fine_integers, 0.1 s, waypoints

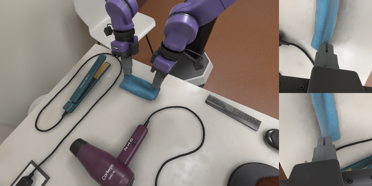R 615 -66 816, 38 14 -92, 92 0 38, 2. L 616 62 815, 38 -14 -91, -92 0 -39, 2. Camera 830 180 1241, -32 -32 -89, -52 84 -12
61540,-6632,81570,20311,20848,5511,189,61611,6191,81481,-20291,20793,-5529,193

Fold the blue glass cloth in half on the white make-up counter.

58994,-6712,79912,19750,20388,6219,93,59068,6111,79823,-19728,20337,-6237,97
